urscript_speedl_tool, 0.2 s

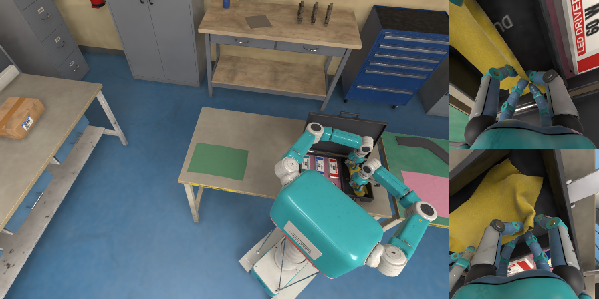R 766 1313 676, 0 100 0, -99 0 -12, 0, tips 0 -11 120, 20 0 123, 0 1 118, -20 0 123. L 790 1315 818, 1 100 0, -99 1 -12, 0, tips 0 12 122, 20 0 123, 0 2 118, -21 0 124. Base. Camera 1360, 0 82 58, 100 -1 0

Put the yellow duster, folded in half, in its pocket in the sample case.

speedl(in_tool([-0.016, 0.066, 0.050, 0.00, 0.00, 0.00]), a=5) # right
rq_move(255) # right
set_thumb([0.000, 0.000, 0.000]) # right
set_index([0.000, 0.000, 0.000]) # right
set_middle([0.000, 0.000, 0.000]) # right
set_ring([0.000, 0.000, 0.000]) # right
speedl(in_tool([-0.016, 0.064, 0.046, 0.00, 0.00, 0.00]), a=5) # left
rq_move(255) # left
set_thumb([0.000, 0.000, 0.000]) # left
set_index([0.000, 0.000, 0.000]) # left
set_middle([0.000, 0.000, 0.000]) # left
set_ring([0.000, 0.000, 0.000]) # left
set_base([0.000, 0.000, 0.00])
